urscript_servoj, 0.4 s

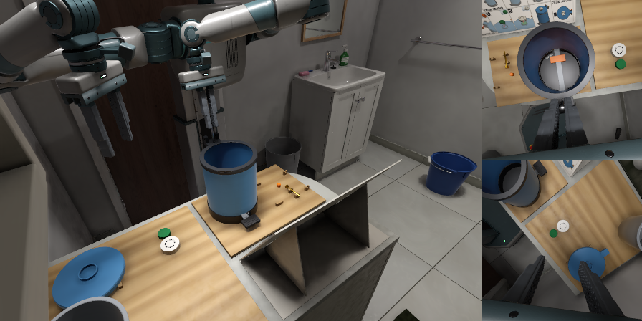R joints 80 89 -59 121 -79 108 -2, 392 -522 375, -1 0 -100, 58 -81 -1, 60. L joints 104 -19 -92 110 -90 84 -60, 333 -225 298, 20 -4 -98, -16 -99 1, 11. Torso joints 800. Base. Camera 968 -635 655, -64 53 -56, 66 75 -5
servoj([1.3922, 1.5561, -1.0245, 2.1105, -1.3745, 1.8879, -0.0353]) # right
rq_move(135) # right
servoj([1.8198, -0.3247, -1.6124, 1.9176, -1.5719, 1.4704, -1.0531]) # left
rq_move(234) # left
set_torso([0.800])
set_base([0.000, 0.000, 0.0000])

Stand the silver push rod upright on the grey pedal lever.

rq_move(134) # right
servoj([1.7631, -0.3395, -1.6928, 1.9265, -1.6476, 1.4279, -1.0233]) # left
rq_move(252) # left
set_base([0.000, 0.000, 0.0002])
